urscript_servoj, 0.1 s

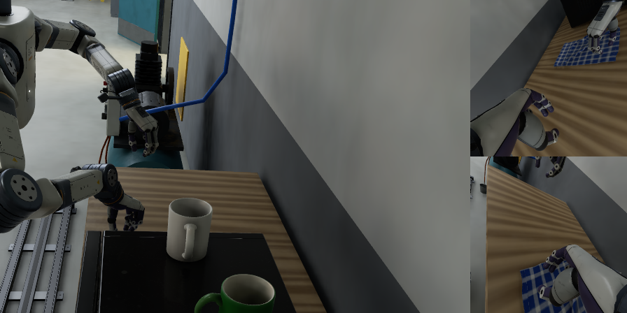R joints 24 60 -65 125 32 -45 24, 380 -159 52, 0 0 -100, 71 71 0, 33, tips 15 23 124, 24 71 125, 6 71 125, -10 40 66, -21 39 59. L joints 66 65 -90 128 47 -46 34, 434 172 154, 0 1 -100, -76 65 0, 32, tips 15 -23 124, 24 -70 125, 6 -70 125, -10 -40 66, -22 -39 59. Torso joints 834. Base. Camera 337 -1546 860, 21 90 -38, 98 -18 12
servoj([0.4271, 1.0462, -1.1310, 2.1750, 0.5521, -0.7792, 0.4147]) # right
rq_move(168) # right
set_thumb([0.015, 0.023, 0.124]) # right
set_index([0.024, 0.071, 0.125]) # right
set_middle([0.006, 0.071, 0.125]) # right
set_ring([-0.010, 0.040, 0.066]) # right
set_little([-0.021, 0.039, 0.059]) # right
servoj([1.1441, 1.1412, -1.5763, 2.2370, 0.8269, -0.8104, 0.5967]) # left
rq_move(170) # left
set_thumb([0.015, -0.023, 0.124]) # left
set_index([0.024, -0.070, 0.125]) # left
set_middle([0.006, -0.070, 0.125]) # left
set_ring([-0.010, -0.040, 0.066]) # left
set_little([-0.022, -0.039, 0.059]) # left
set_torso([0.834])
set_base([0.000, 0.000, 0.0000])

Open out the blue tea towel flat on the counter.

servoj([0.4174, 1.0323, -1.1343, 2.1583, 0.5368, -0.7725, 0.4160]) # right
set_index([0.024, 0.070, 0.125]) # right
set_index([0.024, -0.069, 0.125]) # left
set_middle([0.006, -0.069, 0.125]) # left
set_little([-0.021, -0.039, 0.060]) # left
set_base([0.000, 0.000, -0.0001])
